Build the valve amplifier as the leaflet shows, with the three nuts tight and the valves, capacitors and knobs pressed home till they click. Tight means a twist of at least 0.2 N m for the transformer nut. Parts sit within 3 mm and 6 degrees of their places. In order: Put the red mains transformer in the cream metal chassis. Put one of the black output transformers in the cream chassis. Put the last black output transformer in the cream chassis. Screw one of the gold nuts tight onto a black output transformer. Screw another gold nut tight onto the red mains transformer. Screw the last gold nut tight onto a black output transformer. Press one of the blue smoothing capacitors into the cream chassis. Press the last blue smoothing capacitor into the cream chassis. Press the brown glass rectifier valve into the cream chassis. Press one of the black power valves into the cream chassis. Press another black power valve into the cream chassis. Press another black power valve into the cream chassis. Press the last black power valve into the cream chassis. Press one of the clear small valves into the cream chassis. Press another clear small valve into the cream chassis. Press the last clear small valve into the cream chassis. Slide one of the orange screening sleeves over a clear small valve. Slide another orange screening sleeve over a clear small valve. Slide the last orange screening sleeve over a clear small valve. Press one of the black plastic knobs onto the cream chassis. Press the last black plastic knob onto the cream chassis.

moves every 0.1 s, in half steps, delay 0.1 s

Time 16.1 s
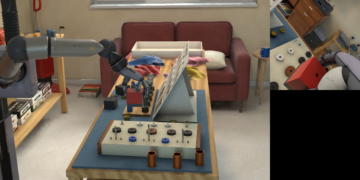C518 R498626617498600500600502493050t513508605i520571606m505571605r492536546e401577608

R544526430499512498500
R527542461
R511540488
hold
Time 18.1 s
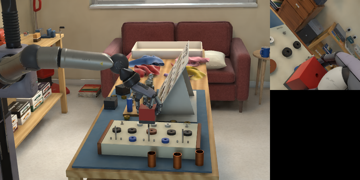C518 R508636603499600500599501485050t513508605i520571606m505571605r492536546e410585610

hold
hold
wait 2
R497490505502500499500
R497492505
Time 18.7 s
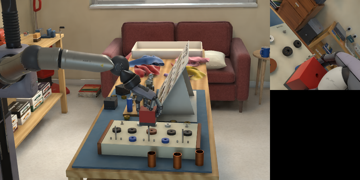C518 R508638603498600500599502484050t512508605i520571606m505571605r492537546e410585610

R497492505501500497500
hold
hold
hold
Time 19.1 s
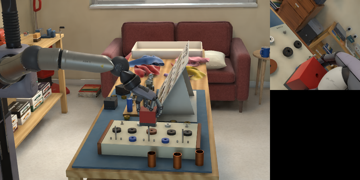C518 R508638603499600501599501484050t512508605i520571606m505571605r492537546e410585610

hold
R497492503
R497496503
R497502503e501510496
R495504504
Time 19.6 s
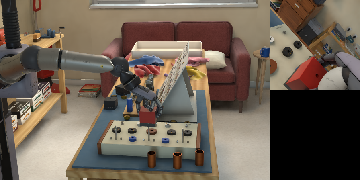C518 R508639603499600501599501484050t512508605i520571606m505571605r492537546e410585610

R495502504
hold
hold
hold
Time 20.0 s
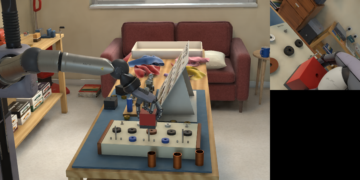C518 R508641603499600501599501484050t512508605i520571606m505571605r492537546e410587609

R497492503
R497496503
R497500505
R497502505500500500500
hold
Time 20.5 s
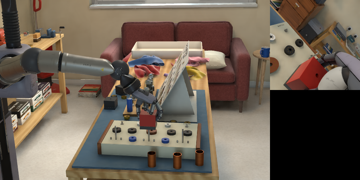C518 R508642603499600501599501484050t512508605i520571606m505571605r492537546e410587609

hold
R497490503
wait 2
R497508503
R497526503
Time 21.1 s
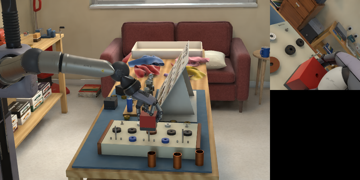C518 R508643604499600501599501484050t512508605i520571606m505571605r492537546e410588609

R497542503
R497542503
R495532504
R495516504
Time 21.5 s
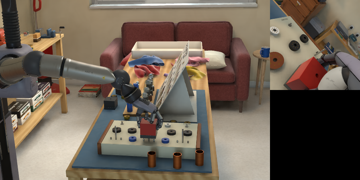C518 R509651603499600501599501484050t512508605i520571606m505571605r492537546e411590609

R495508504
R496504501
R496506501
R496504501
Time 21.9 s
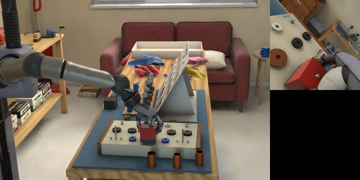C518 R508655603499600501599501484050t512508605i520571606m505571605r492537546e412591609

R497500503
hold
hold
R497500503t503530494i499485498m501485497
Rt501510500i500495500m500495500
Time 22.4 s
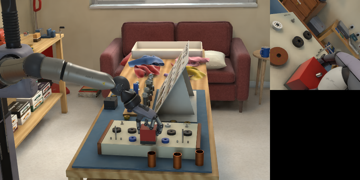C518 R508656603499600501599501484050t512508605i520571606m505571605r492537546e412592609

Rt500499500i500501500m500501500
R497500505t500498500i500502500m499502500
Rt500498500i500503500m500503500
Rt500497499i500504500m500504500
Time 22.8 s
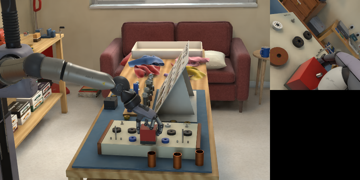C518 R508656604500600501599501484055t511505605i520573606m504573605r492537546e412592609

Rt501488499i500511500m500511500r500499504
Ri500510500
R498498501t501493500i500505500m501505500r500499504
Rt500499501i500499500r500499504
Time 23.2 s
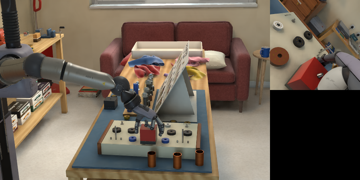C518 R508656604499600501599501484076t512495604i520584606m505583606r492536550e412592609

Rr500499504
Rt500502500r500499504
R499492503
R499470503
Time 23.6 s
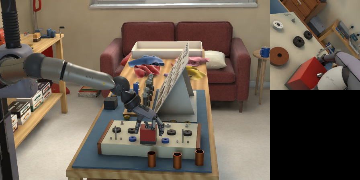C518 R508656604499600501599501484074t512496605i520582606m506583606r492534555e412592609

R496442508500498500500
R489418523500490500500
R481408544500478500500e472470491
R469428576498468501500e468472487
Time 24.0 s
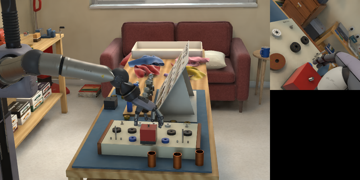C518 R507647605499600501599501487074t512496604i520582606m506583606r492534555e411589609

R460456602498460501500
R455482618498458501500
R455492625499456498500
R457496624500456500500
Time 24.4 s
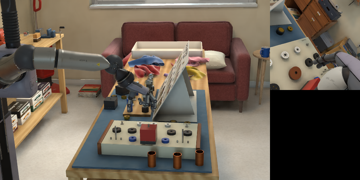C518 R501639622499600500599501510074t512496604i520582606m506583606r492534555e405584607

R457498624500456500500e496492501
R458498626500456500500e504494505
R460498625500458500500e510494509
R458498626500458500500e513494515
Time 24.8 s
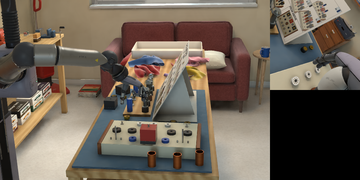C518 R494639644500600499593501536074t512496604i520582606m506583606r492534555e404582607

R457498624500456500500e516494518
R454498625499456498500e520494521
R452496628499456498500e525492525
R452500626500458500500e531494530
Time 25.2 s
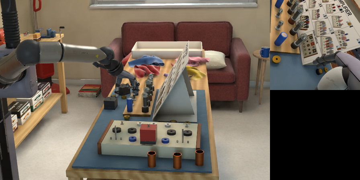C518 R487639665501600499581500559074t512496604i520582606m506583606r492534555e407580610

R456502625500458500500e535496535
R457508622500458500500e539500542
R457512624499456498500e543504547
R460516625499456498500
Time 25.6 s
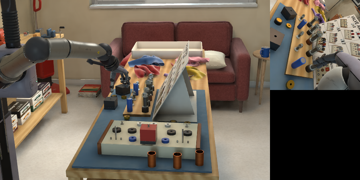C518 R479640687501600498563500577074t512496604i520582606m506583606r492534555e412579616

R462518625500456500500
R462526625500458500500
R460534619500458500500
R462548606501460497500
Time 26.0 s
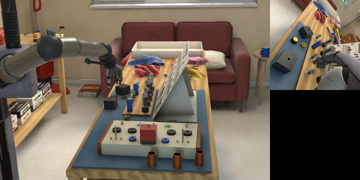C518 R473644709502600498541501591074t512496604i520582606m506583606r492534555e421581626

R466560587501462497500
R477564556502472499500e535546535
R487560530e525544519
R495542510500494500500
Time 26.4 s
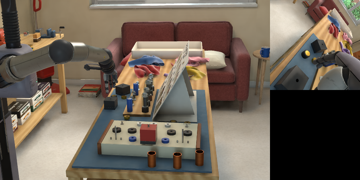C518 R467654723503600499522500598074t512496604i520582606m506583606r492534555e429587636

hold
hold
hold
hold
hold
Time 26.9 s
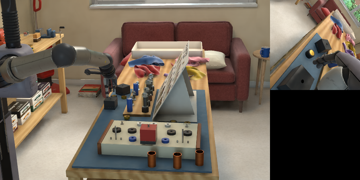C518 R467658723503600499520500598074t512496604i520582606m506583606r492534555e431590637

R500498500
R502500499
R502502499
hold
R500500500
hold
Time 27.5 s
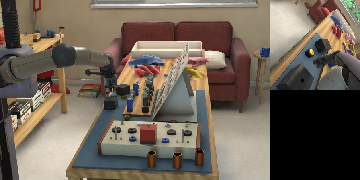C518 R468658723503600499520500598074t512496604i520582606m506583606r492534555e431591637

hold
R501520502
R503542503
R503560503502500499500
R501560504
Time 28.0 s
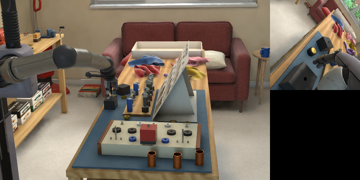C518 R468662723503600499520500598074t512496604i520582606m506583606r492534555e431592638

R499546503
R498530501500500500500
hold
hold
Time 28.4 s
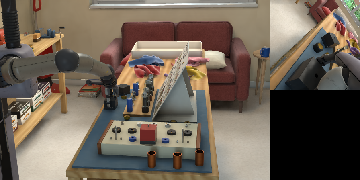C518 R468670723503600500520500598074t512496604i520582606m506583606r492534555e433596639

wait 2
Rt500509500i500493499m500493499
Rt500513500i500490499m500489499
Rt500512500i500490500m500488500
Rt500512500i500487500m500488500
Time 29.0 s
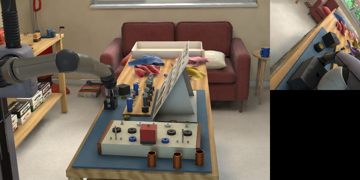C518 R468670723503600500520500598060t512503605i520575605m506577605r492534555e433596639

Rt500501500i500494500m500494500
Rt501514499i500494500r500500499
Rt502530495i499488499m499489498r500500497
Rt503540490i499482498m499484496
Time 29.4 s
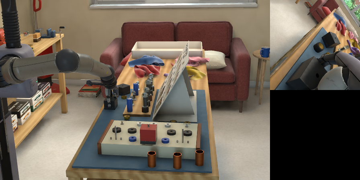C518 R468670723503600500520500598052t512506604i520571605m506571605r492534555e433596639

R498488501
R499466503t503538489i498480497m500482495r500500498
R499432503500506500500m500481495r500500498
R499396503499516498500r500500498e478438491
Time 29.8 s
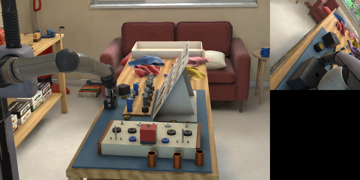C518 R468670723503600499520500598050t512509605i520571606m505571605r492534552e433596639

R499370496499526498500e466418488
R502362487500532500500r500500498e459416484
R508374461500534500500e451422472
R515400432500534500500
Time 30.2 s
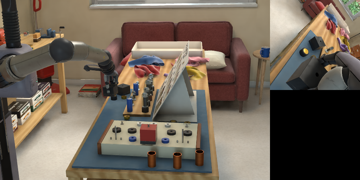C518 R469651722503600499532500595050t512509605i520571606m506571605r492534550e428583637

R522430402500536500500r500501498
R526458382500536500500
R527478375500534500500
R527488375500534500500e451504430
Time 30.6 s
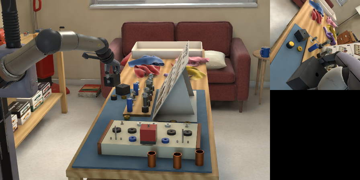C518 R472638707503600498552500586050t512509605i520571606m506571605r492535548e418575628

R526492377500534500500r499501499
R526494377500536500500
R526496375500534500500
R526496375500534500500
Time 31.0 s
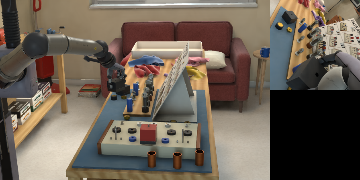C518 R478637685502600499568500573050t513509605i520571606m506571605r491536547e410576616

R525494373500534500500
R525494373498534501500e458518457
R524494372497536499500e464520462
R527494373497536499500
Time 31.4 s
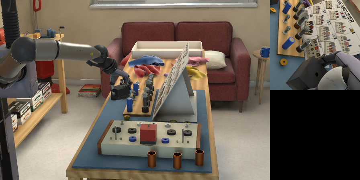C518 R483637663501600499582500558050t512509605i520571606m506571605r491536546e402578608

R527494375499536498500
R526494375500534500500
R527492375498534501500
R529492374498534501500
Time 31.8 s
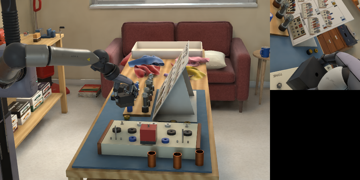C518 R488638640501600498592500539050t512509605i520571606m506571605r491536546e397582603

R530492376498534501500e499518492
R530492376500534500500
R530490376499536498500
R529490374499536498500
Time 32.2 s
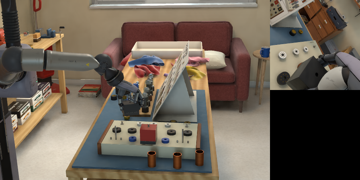C518 R493638617500600498598500519050t512509605i520571606m506571605r491536546e396585601

R527490375497534499500
R525490373497534499500
R523490380497532499500
R521490394499530498500
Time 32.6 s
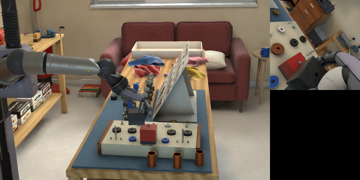C518 R498638594500600498600500498050t512509605i519571606m506571605r491536546e400587602

R516490423499522498500
R507490459
hold
hold
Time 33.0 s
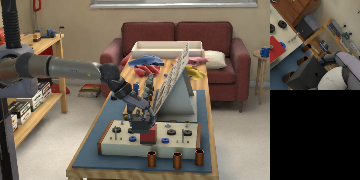C518 R501638579500600498599500484050t512509605i519571606m506571605r491536546e406590605

hold
hold
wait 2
R496490506500502500500
R496488506
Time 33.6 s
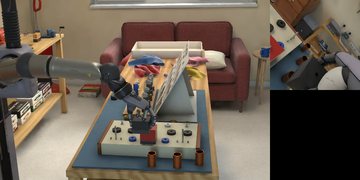C518 R502638578500600498599500484050t512509605i519571606m506571605r491536546e406590605

hold
hold
hold
hold
B507505500
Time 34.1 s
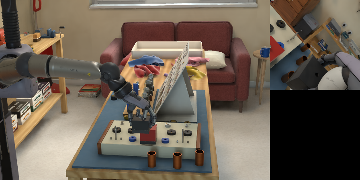C518 R501637579500600498599500483050t512509605i519571606m506571605r491536546e406590605

B518513500
B531522500
B541528500
B548532500
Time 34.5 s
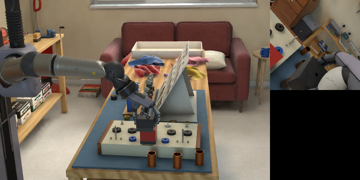C518 R507637582500600498599499483050t512509605i519571606m506571605r491536546e413590609

B549533500
B545531500
B537526500
B526519500
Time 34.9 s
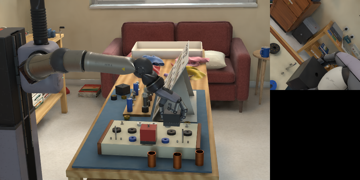C518 R531638593499600498599500483050t512509605i519571606m506571605r491536546e435590619

B513510501
hold
hold
hold
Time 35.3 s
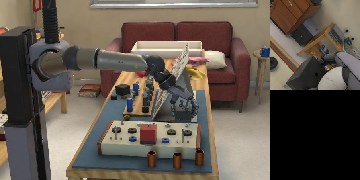C518 R538637598500600498599500483050t512509605i519571606m506571605r491536546e442590623

hold
hold
hold
hold
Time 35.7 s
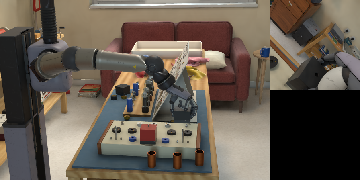C518 R538637598500600498599500483050t512509605i519571606m506571605r491536546e443590624

R495508504504500501500
R497522505508500499500
R497522505508500499500
hold
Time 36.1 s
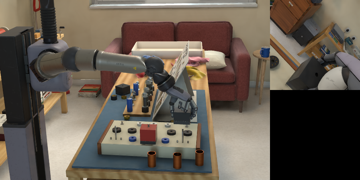C518 R538639598499600500599501483050t512509605i519571606m506571605r491536546e443591623

hold
hold
hold
R499498503503500501500
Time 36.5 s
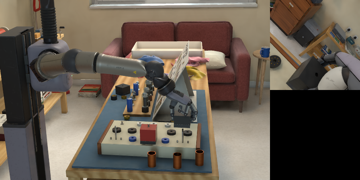C518 R538641598500600502599500483050t512509605i519571606m506571605r491536546e443592623

R501504502
R501508502
R499504504
R497500505
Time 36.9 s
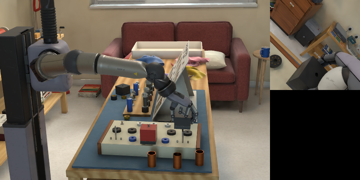C518 R538643598499600503599501483050t512509605i519571606m506571605r491536546e444593623

hold
hold
hold
R496492501
R496494501
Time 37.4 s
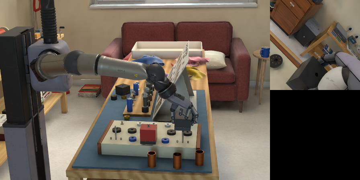C518 R538644598499600503599501483050t512509605i519571606m506571605r491536546e444594623

R494496502
R494498502
R494500502
R497502503
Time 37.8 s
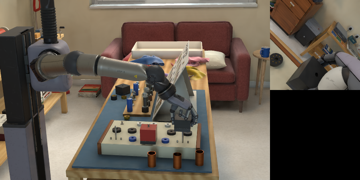C518 R538645597499600503599501483050t512509605i519571606m506571605r491536546e444594623

hold
hold
R497492503
hold
hold
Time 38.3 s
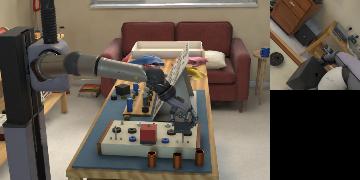C518 R538647598499600503599501483050t512509605i519571606m506571605r491536546e444595623

R497496503
R497498503
R497500503
R499500503
R497500503
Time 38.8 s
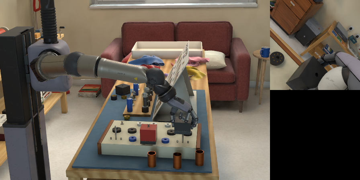C518 R538648598499600503599501483050t512509605i519571606m506571605r491536546e444595623

R497500503
R497498503
hold
hold
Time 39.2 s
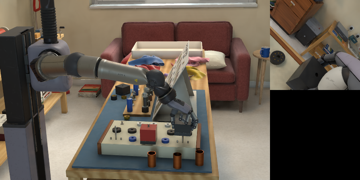C518 R538649598499600503599501483050t512509605i519571606m506571605r491536546e444596623

hold
R497502503
R497516503
R497526503
R497526503t504538489i500480497m498481495
